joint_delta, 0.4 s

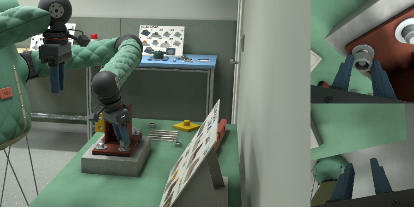R joints 125 71 -99 103 -73 111 26, 659 -519 336, 0 0 -100, 14 -99 0, 28. L joints 103 -1 -98 83 -89 95 -47, 748 -249 107, 20 24 -95, -77 64 0, 30. Torso joints 552. Camera 1267 -1611 602, -28 93 -24, 96 29 2

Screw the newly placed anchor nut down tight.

R500500500501500500501500 L500501501501501500499514
